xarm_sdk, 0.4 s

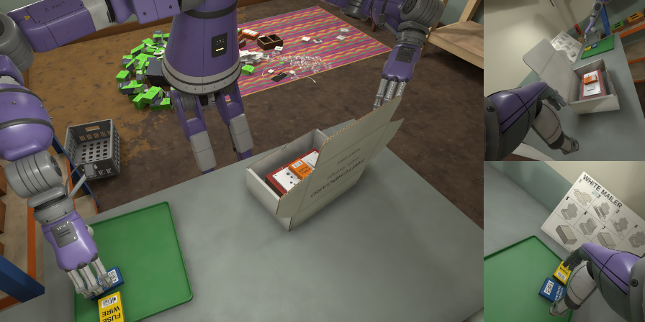R 431 -525 79, 2 0 -100, 100 -3 2, 76, tips 15 1 124, 21 92 125, 4 92 125, -13 93 122. L 466 237 191, 4 -9 -100, -50 86 -10, 70, tips 15 -4 124, 21 -90 125, 4 -89 125, -12 -89 121. Base. Camera 820 -409 677, -58 35 -74, 54 84 -3
right.set_servo_cartesian([431.1, -524.6, 79.5, 179.0, 0.0, 88.5])
right.set_gripper_position(677)
right.move_thumb(14.6, 0.8, 124.4)
right.move_index(21.0, 92.2, 125.4)
right.move_middle(3.9, 92.3, 125.3)
right.move_ring(-12.6, 92.6, 121.7)
left.set_servo_cartesian([466.1, 237.1, 190.7, -174.5, -0.3, -149.7])
left.set_gripper_position(622)
left.move_thumb(15.1, -4.2, 124.1)
left.move_index(20.8, -89.5, 125.5)
left.move_middle(4.3, -89.2, 125.4)
left.move_ring(-12.1, -89.5, 121.1)
base.move(0.0, 0.0, 0.0)

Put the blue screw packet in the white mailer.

right.set_servo_cartesian([419.5, -527.1, 63.3, 182.3, 0.1, 89.0])
right.set_gripper_position(514)
right.move_thumb(15.1, 11.2, 124.9)
right.move_index(21.0, 84.7, 125.4)
right.move_middle(3.9, 85.4, 125.4)
right.move_ring(-12.6, 87.6, 121.7)
left.set_servo_cartesian([466.0, 236.9, 190.8, -174.5, -0.3, -149.7])
left.set_gripper_position(624)
left.move_thumb(15.2, -4.2, 124.1)
left.move_index(20.9, -89.4, 125.5)
left.move_middle(4.3, -88.9, 125.1)
left.move_ring(-12.1, -89.6, 121.1)
